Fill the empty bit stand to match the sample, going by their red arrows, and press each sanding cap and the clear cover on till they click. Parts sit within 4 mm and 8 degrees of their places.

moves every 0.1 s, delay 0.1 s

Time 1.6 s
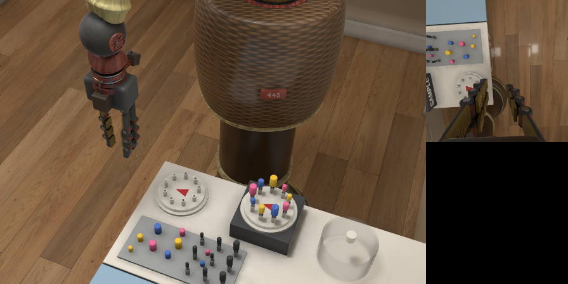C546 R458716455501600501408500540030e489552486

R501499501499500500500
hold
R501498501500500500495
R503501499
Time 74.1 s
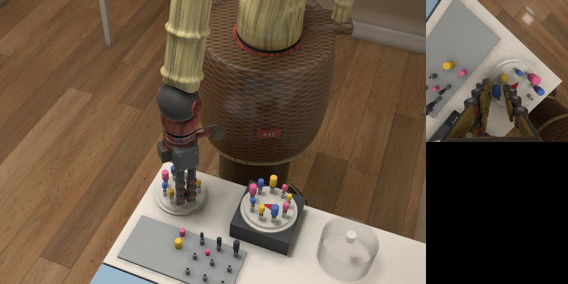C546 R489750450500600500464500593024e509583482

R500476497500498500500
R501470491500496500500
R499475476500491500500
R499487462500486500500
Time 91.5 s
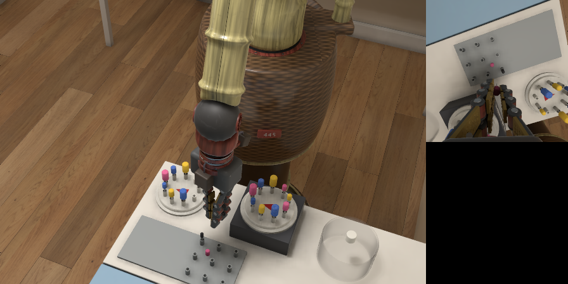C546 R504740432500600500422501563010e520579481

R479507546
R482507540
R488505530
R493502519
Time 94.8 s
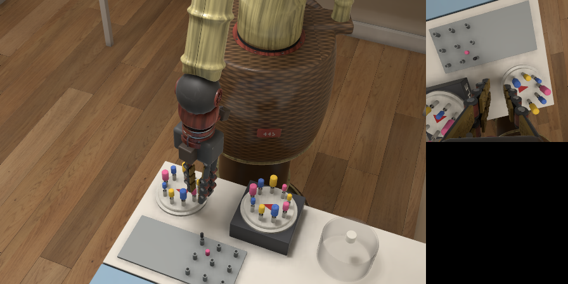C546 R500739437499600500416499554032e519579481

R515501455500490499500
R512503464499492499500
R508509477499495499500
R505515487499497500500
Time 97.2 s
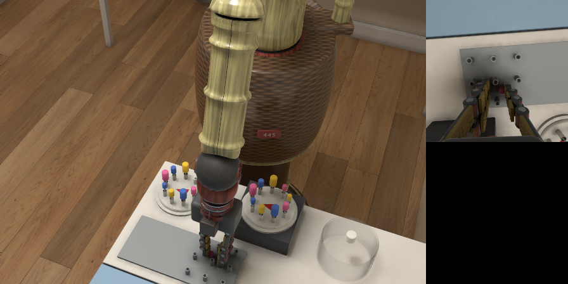C546 R507760415500600501409499541019e521598461

R504499499
R504499500500500500500
hold
R501498500
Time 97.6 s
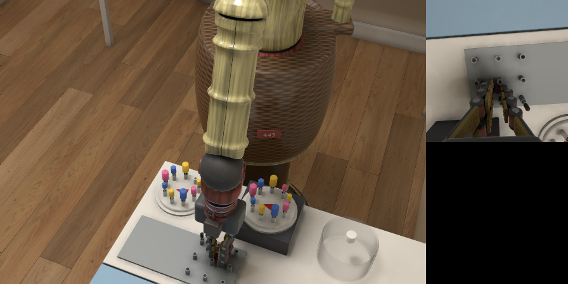C546 R509760415500600500409499541012e522598461

hold
R500498501500500500488
hold
hold
hold
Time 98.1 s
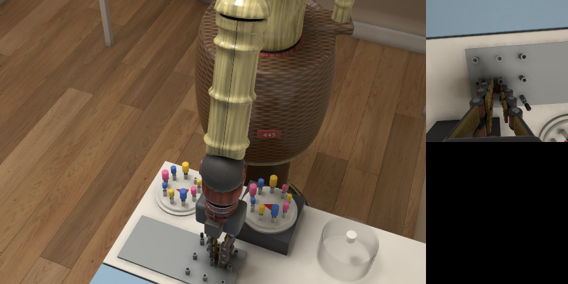C546 R509760415500600500409499541011e522598461

hold
hold
hold
hold
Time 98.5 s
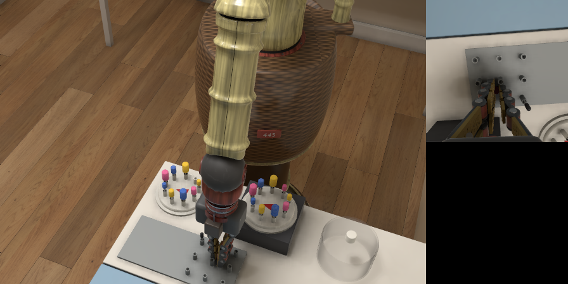C546 R509760415500600500409499541006e522598461

hold
hold
R500494501
R500488501
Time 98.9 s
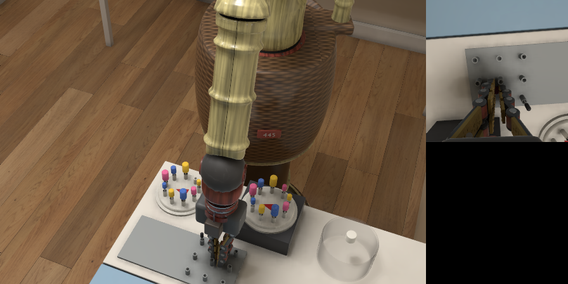C546 R509759414500600500409499541006e522597461

R497478504500497500500
R493472508500494500500
R487470512500490500500
R482475518500487500500
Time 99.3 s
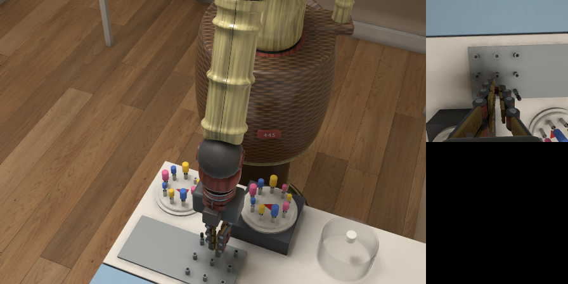C546 R506750417499600500406500533006e521589467

R482484518501486500500
R484493516501488500500
R490501510501492500500
R496505505500496500500
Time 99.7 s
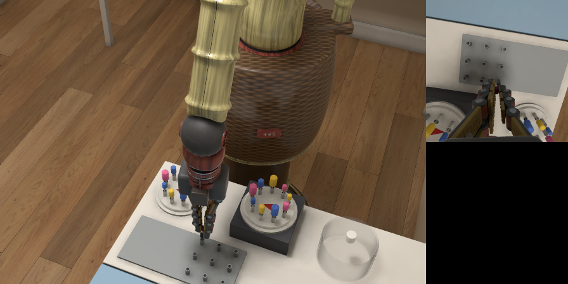C546 R500747424500600500401500516006e518586472

R499504502
hold
hold
hold
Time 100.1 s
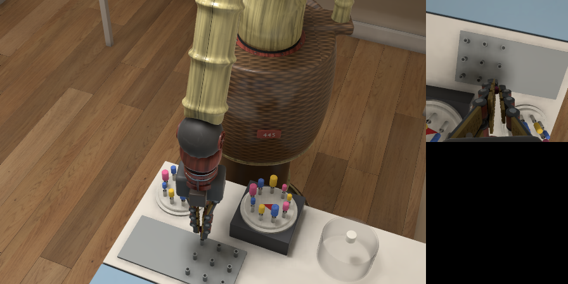C546 R500748424500600500401500515006e517587472

R500501501
R500504501
R501506501
R501507501
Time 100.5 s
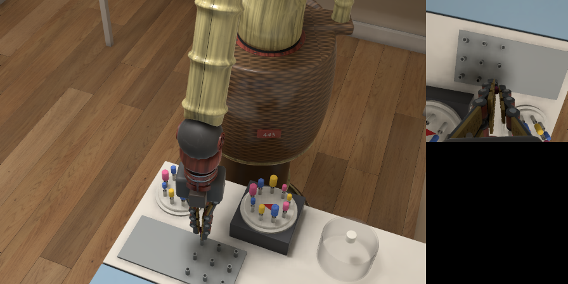C546 R500750424500600500401500516006e517588471

R500507501
R500508502
R501510502
R501511503
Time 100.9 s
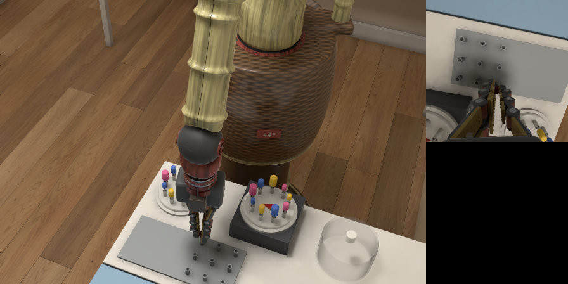C546 R500753424500600500401500516006e516591469

R501509503
hold
hold
R501503502
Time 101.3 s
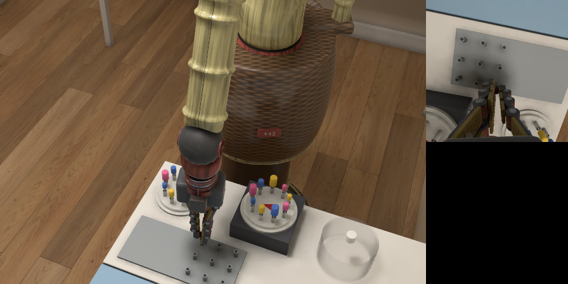C546 R500753424500600500401500516006e516591468

R500497502
R500490502
R500482502
R500467503500499501500
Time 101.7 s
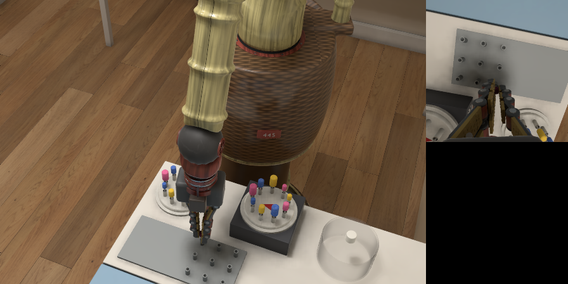C546 R500750424500600500401500515006e517588471

R500457507500497501500
R499458519500491500500
R497467532500485500500
R496480540501481500500
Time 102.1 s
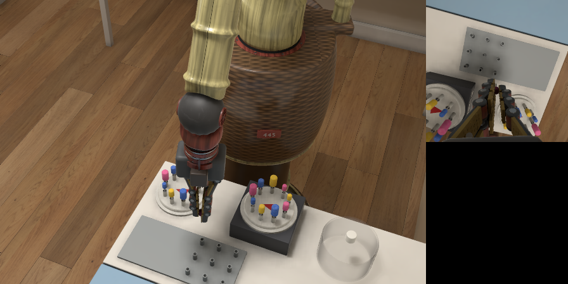C546 R499733433499600499400499500006e520576483

R495490542501480500500
R495497543501480500500
R495499542501480500500
R496502542501480501500
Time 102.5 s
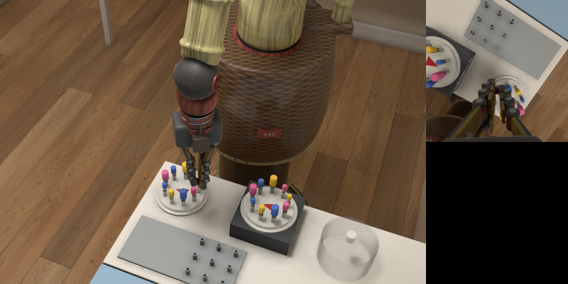C546 R497732449500600499403500475006e519571494

R496507541501480501500
R496517537501483501500
R497525530501486500500
R498525519500491500500
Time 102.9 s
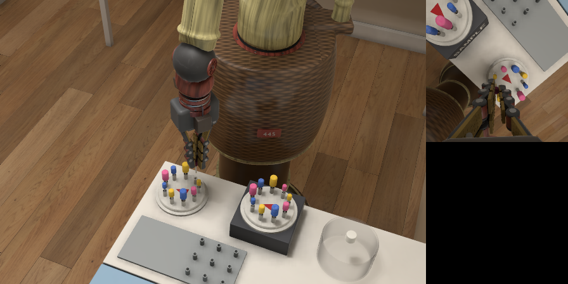C546 R496739464500600500413500451006e516573496

R499517508
R500508502
hold
hold
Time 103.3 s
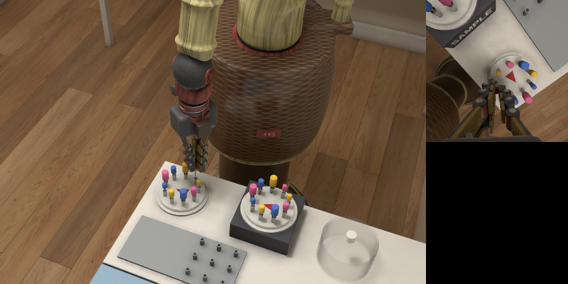C546 R496744466500600500414500448006e513576493

hold
hold
R501501501
R501504501
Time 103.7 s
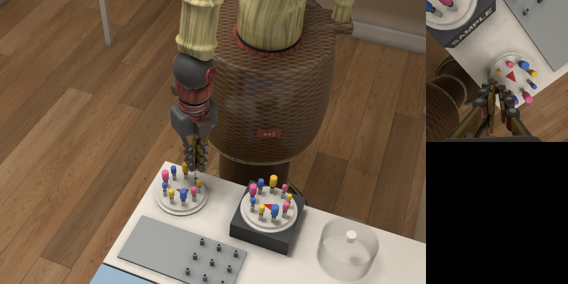C546 R496745466500600500414500448006e513576493

R501507501
R500508501
R500509502
R501509502
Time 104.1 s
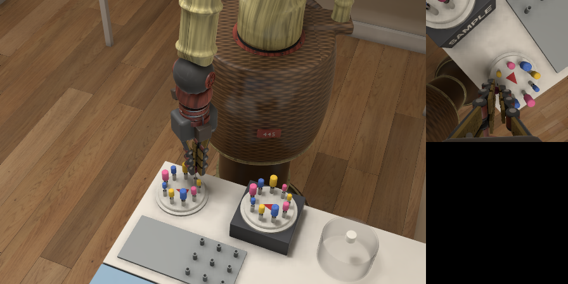C546 R496749466500600500414500448006e512579491

R501506501
R501504501501500500513
hold
R501499501500500500500
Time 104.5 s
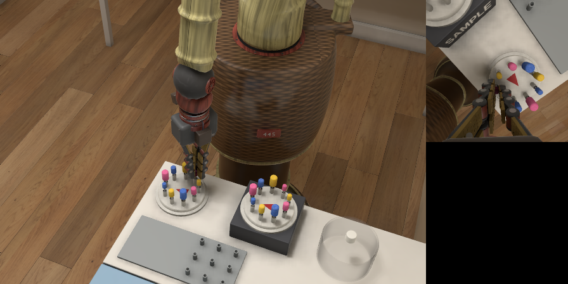C546 R496751466500600500414500448006e511581489

hold
hold
R500499501
hold
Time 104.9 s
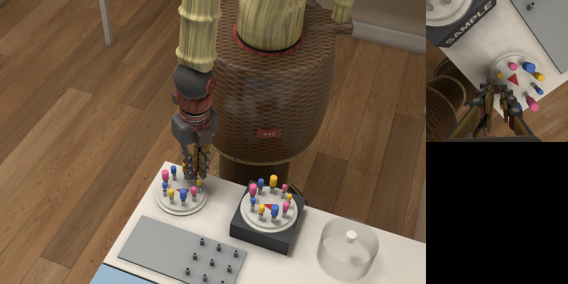C546 R496751466500600500414500448019e511581489

hold
hold
hold
R501492501
R501485501500500500519
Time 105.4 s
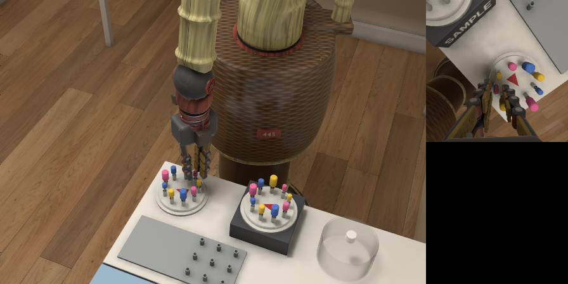C546 R496750466500600500414500449019e511580489

R501472501
R503463500
R513458493
R526462486
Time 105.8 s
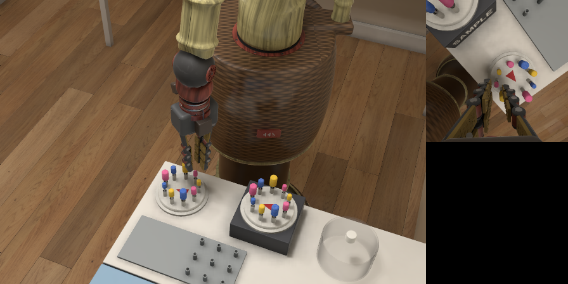C546 R497739465500600500414500449019e518571499

R537474479
R544487476
R547496474
R548498473
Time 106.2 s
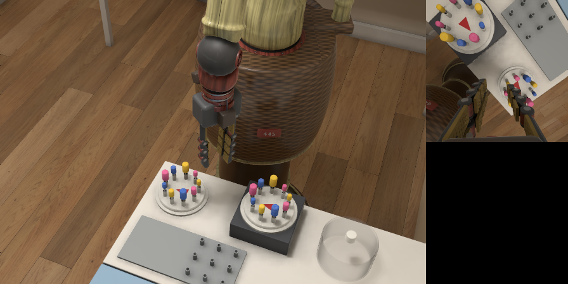C546 R514730454499600500414499449038e529567498

R548499474
R547499474
R547499475
R547499473
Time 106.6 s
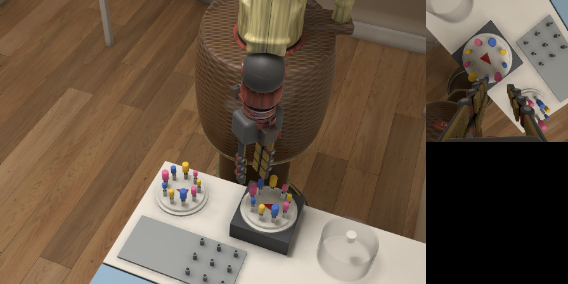C546 R534730443498600501414499449038e538569492

R548499473
R548499474
R547499474
R547500474
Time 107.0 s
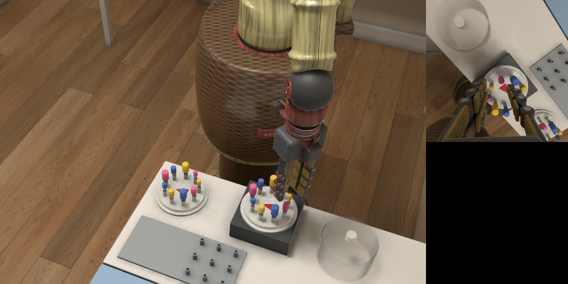C546 R551730432498600501414499449038e548572486

R547500473
R546501474
R541505477
R535510481
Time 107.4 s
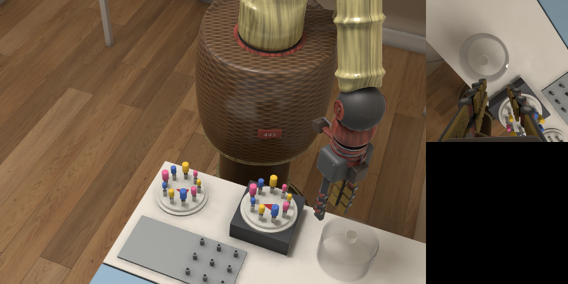C546 R570731421498600501414499449038e557577479

R522513488
R510512494
R502506499
hold
